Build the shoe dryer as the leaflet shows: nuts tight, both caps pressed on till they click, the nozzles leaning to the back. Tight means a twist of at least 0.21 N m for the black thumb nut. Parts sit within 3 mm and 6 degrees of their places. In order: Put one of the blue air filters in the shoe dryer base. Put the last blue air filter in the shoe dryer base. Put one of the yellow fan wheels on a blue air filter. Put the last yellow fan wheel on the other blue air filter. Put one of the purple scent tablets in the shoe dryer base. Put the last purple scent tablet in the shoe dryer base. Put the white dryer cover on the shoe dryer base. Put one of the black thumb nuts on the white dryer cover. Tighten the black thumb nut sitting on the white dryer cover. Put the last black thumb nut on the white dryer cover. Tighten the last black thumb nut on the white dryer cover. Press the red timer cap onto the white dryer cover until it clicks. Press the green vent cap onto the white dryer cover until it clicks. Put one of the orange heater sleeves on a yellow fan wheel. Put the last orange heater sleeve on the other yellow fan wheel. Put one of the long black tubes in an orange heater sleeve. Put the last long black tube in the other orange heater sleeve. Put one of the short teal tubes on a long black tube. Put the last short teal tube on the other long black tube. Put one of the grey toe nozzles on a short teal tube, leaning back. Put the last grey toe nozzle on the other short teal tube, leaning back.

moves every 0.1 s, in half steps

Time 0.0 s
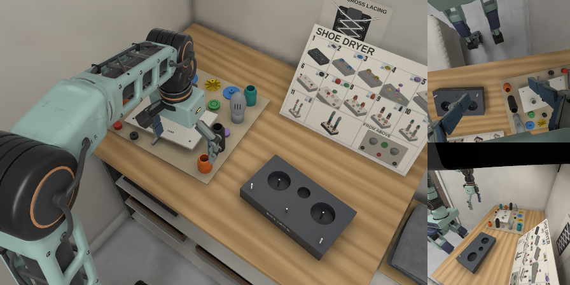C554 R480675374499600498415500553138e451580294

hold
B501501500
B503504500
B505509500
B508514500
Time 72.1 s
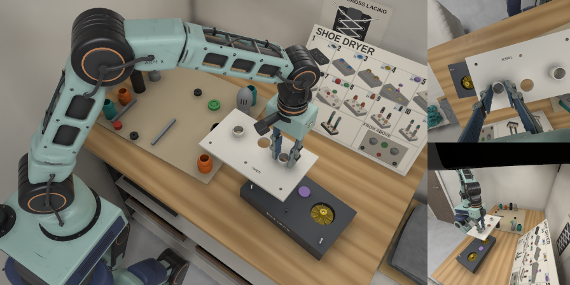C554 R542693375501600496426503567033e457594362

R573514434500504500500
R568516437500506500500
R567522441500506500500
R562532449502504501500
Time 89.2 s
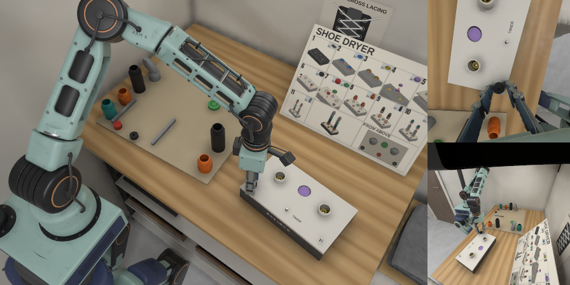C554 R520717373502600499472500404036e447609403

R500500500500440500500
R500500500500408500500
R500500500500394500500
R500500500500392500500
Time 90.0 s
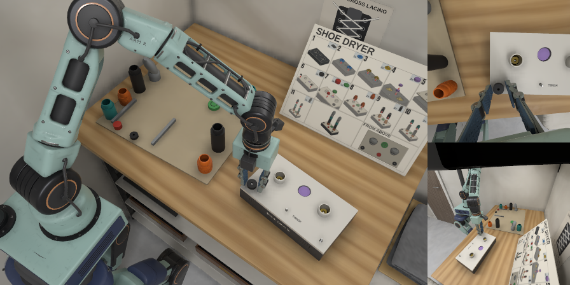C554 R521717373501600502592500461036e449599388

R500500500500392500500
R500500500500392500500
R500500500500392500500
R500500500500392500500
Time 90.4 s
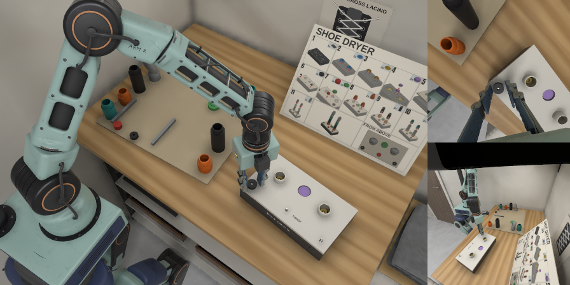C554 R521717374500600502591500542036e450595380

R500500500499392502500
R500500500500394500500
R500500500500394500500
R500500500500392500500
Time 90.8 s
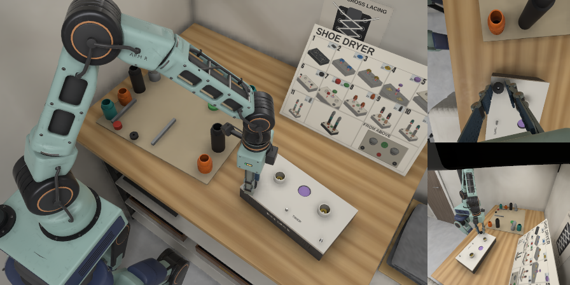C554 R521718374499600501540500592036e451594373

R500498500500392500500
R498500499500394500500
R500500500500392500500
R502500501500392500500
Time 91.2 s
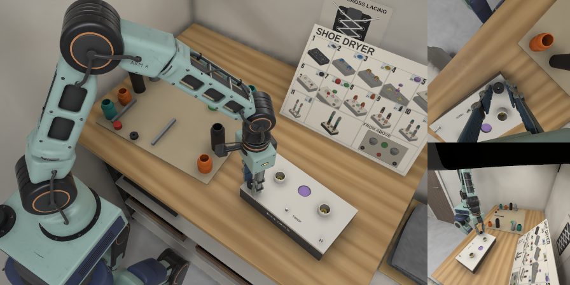C554 R521718374499600499451500587036e452592366

R502500501500392500500
R500500500500392500500
R500500500500394500500
R500500500500392500500
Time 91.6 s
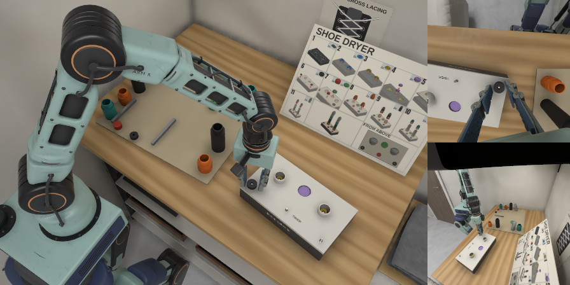C554 R521717374500600498403500524036e454592361

R500500500500392500500
R498500499500392500500
R498500499500394500500
R500500500500392500500
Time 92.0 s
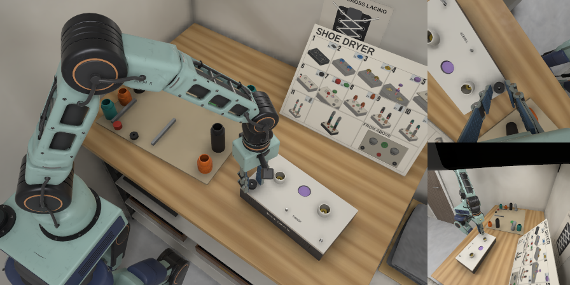C554 R520717374501600499417500444036e455592355

R500500500500392500500
R500500500500392500500
R500500500500392500500e504502482
R500502500500396500500
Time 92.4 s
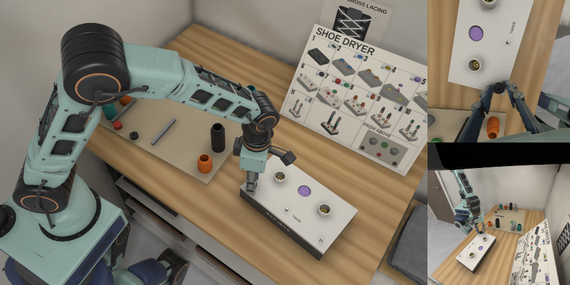C554 R521717373502600500484500401036e456593350

R499502502500414500500e508504471
R498500499500438500500e511508457
R498502499500446500500e520518431
R498502499500450500500e529532404
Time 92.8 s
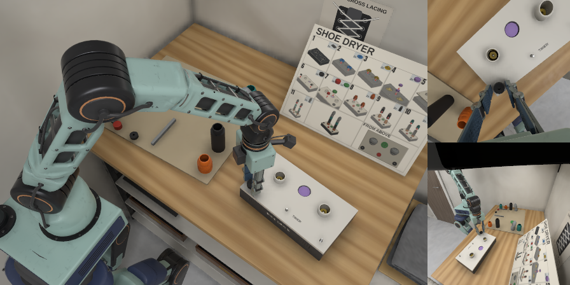C554 R520718373502600500534500406036e459595340

R503500499502458501500e530536407
R502498501502470501500e525536426
R501498503500484500500
Re505510485
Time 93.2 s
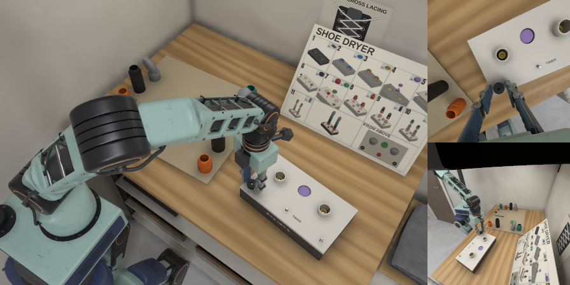C554 R521718373501600501559500420036e464601325

hold
R500502500502500501479
hold
R499500502500500500500
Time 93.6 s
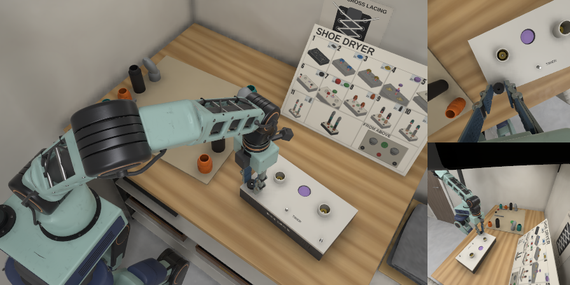C554 R521718373501600501560500420027e464602324

hold
R500500500
hold
hold
R500500500500512500500e502502494
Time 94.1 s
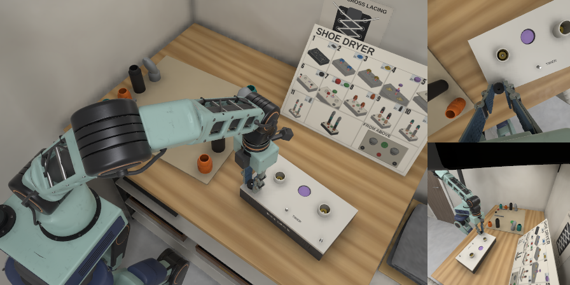C554 R521718373502600501560500420025e464602324

R500500500500528500500e503504492
R499500502500560500500
R499500502500592500500
R499500502500606500500
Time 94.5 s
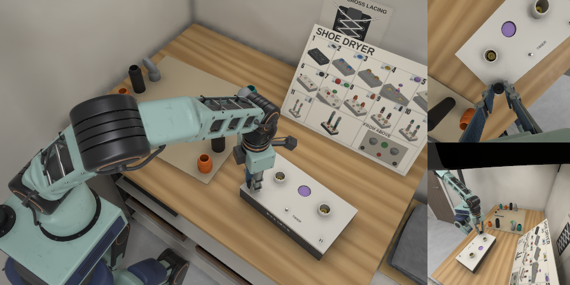C554 R521718373502600500520500402025e463600327

R499500502500608500500
R499500502500608500500
R499500502500608500500
R499500502500608500500
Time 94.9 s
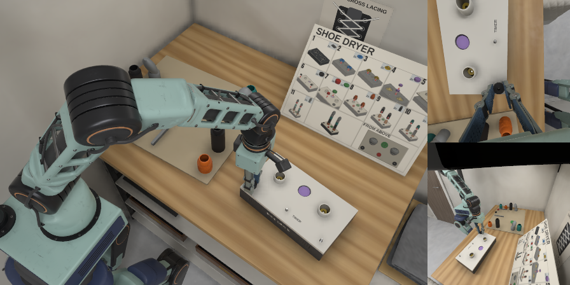C554 R520718373502600499449500414025e461596335

R499498502500606500500
R499498502500608500500
R501498503500606500500
R501498503500606500500
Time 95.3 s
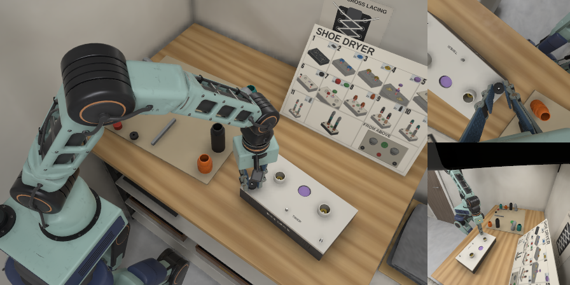C554 R520718373501600498401500488025e458594342

R501498503500608500500
R503498503500606500500
R503498503500608500500
R503498503500610500500e494498523
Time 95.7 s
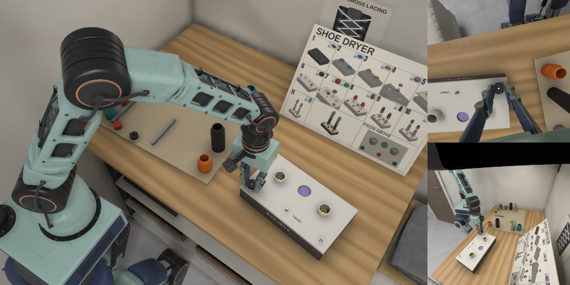C554 R520718373499600498418500557025e457593349

R503500503500608500500
R503500503501606498500
R503498503501608498500
R503498503500606500500
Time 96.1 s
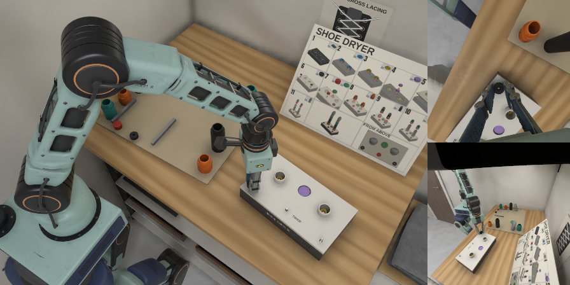C554 R521718374498600500497500600025e455592355

R504498501501606498500
R504498501501608498500
R504498501501608498500e495500520
R502498501501608498500
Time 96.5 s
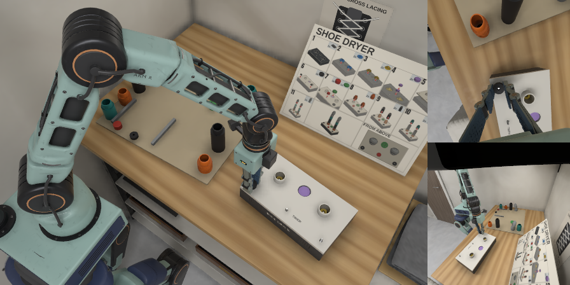C554 R521718374498600501571500570025e454592360

R502498501501608498500
R502498501500608500500
R502498501500606500500
R502498501501606498500
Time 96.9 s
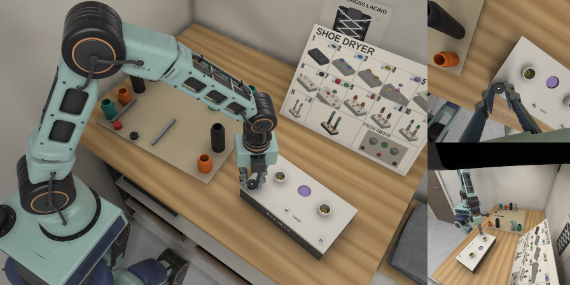C554 R521718373500600502600500496025e453593366

R502498501500610500500
R502498501500610500500e494504523
R502498501498608499500
R502498501498606499500
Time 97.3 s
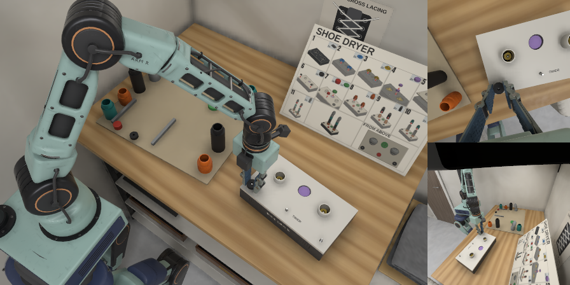C554 R521718373501600502572501431025e452594371

R500498500500606500500
R500498500500586500500e492508535
R500498500500566500500e491512545
R498500499500560500500e487526574
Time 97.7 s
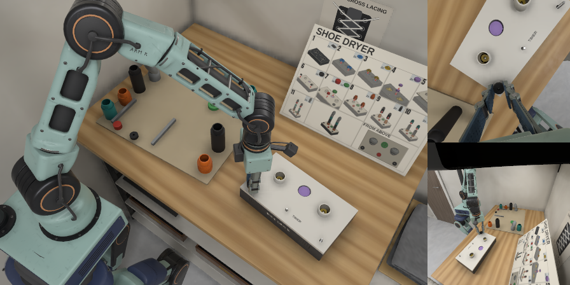C554 R521718373502600501503500400025e450596380

R498500499500554500500e485544599
R500498500498542499500e486552595
R499498502498526499514e490546571
R500498500498512499511
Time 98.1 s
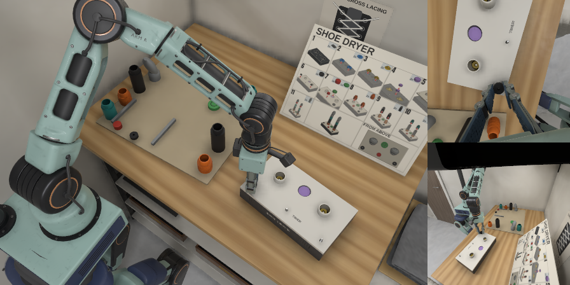C554 R520718373502600500471501404025e448605398

hold
hold
R500500500
hold
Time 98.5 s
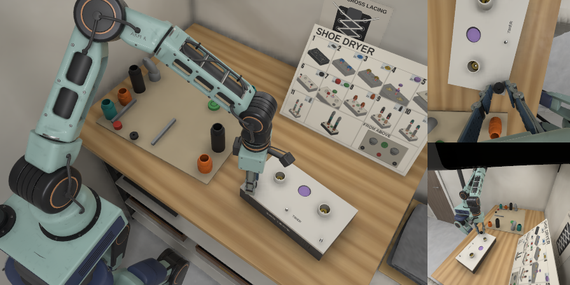C554 R521717373503600500470500405036e447606399

hold
hold
R500502500500488500500e501508509
R500500500500470500500e500510513
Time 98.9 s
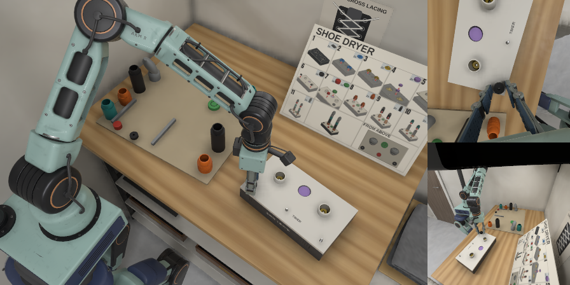C554 R521718373503600500473500404036e447606400

R500500500500438500500
R501500498500408500500
R501500498499396502500
R500500500500394500500e506472453
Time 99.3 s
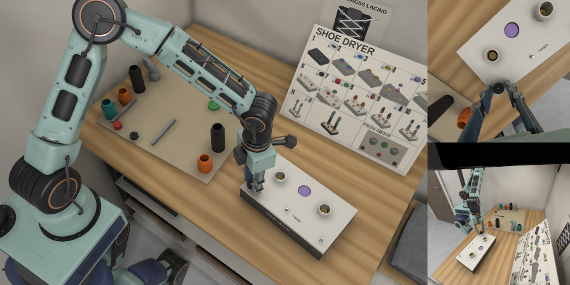C554 R521718373502600501543500410036e448603395

R499500502500392500500
R500498500500390500500
R500498500500394500500
R500498500500394500500
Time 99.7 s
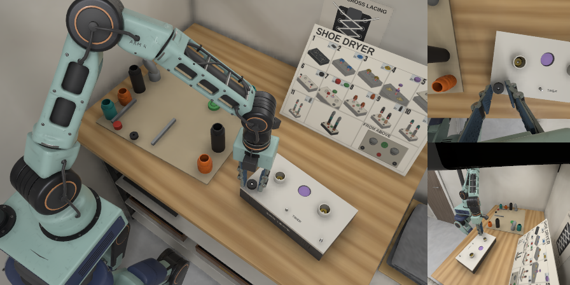C554 R521717373501600502596500471036e449598386

R500500500500394500500
R499500502500392500500
R500500500500392500500
R498500499500394500500
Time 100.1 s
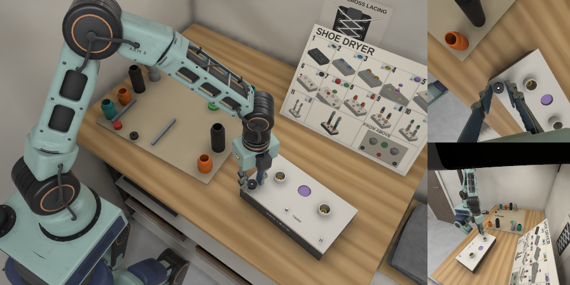C554 R521718374499600501586500551036e450595378

R500500500500392500500
R500500500500394500500
R500500500500392500500
R500500500499394502500
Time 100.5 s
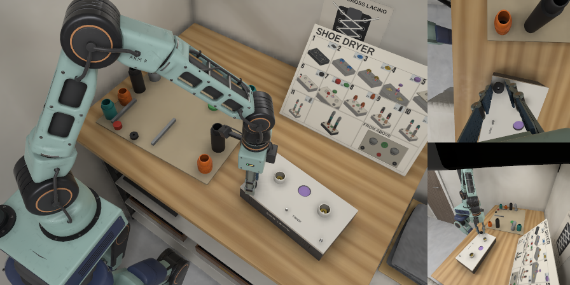C554 R521718374499600500520500598036e451593371

R500500500499394502500
R500500500500394500500
R501500498500392500500
R501500498500392500500
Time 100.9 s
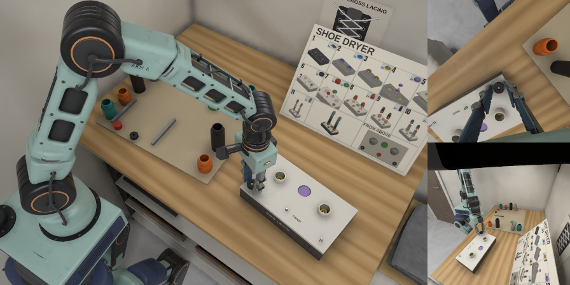C554 R521718374499600498443501582036e453592365

R500500500500390500500
R500498500500392500500
R499500502500394500500
R499502502500394500500
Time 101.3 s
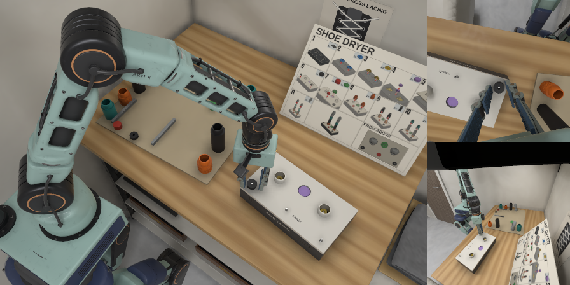C554 R520718374500600498401501513036e454592360

R500500500500392500500
R500500500500392500500
R500500500500392500500
R500500500500392500500
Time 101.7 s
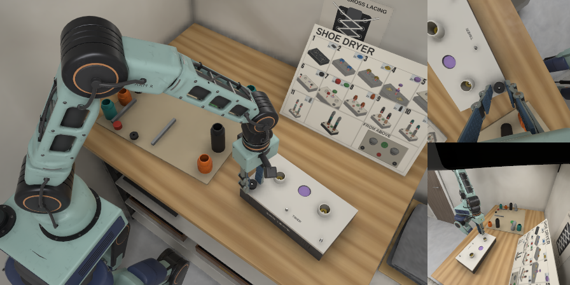C554 R520718374502600499423501436036e455592354

R500500500500392500500
R500500500500392500500
R500502500500394500500
R500502500500396500500
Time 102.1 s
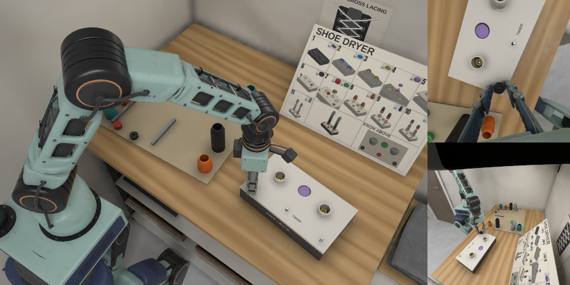C554 R521718373502600500495500400036e457593349

R500500500500414500500e511506468
R500500500500434500500e512508460
R498502499500444500500e518518441
R498502499500448500500e527532414
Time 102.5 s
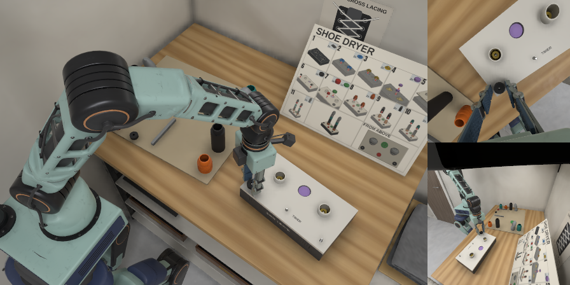C554 R520718374502600501540500409036e460595339

R503500499500460500500e527538414
R504498499500472500500e523534432
R501498503500486500500
hold
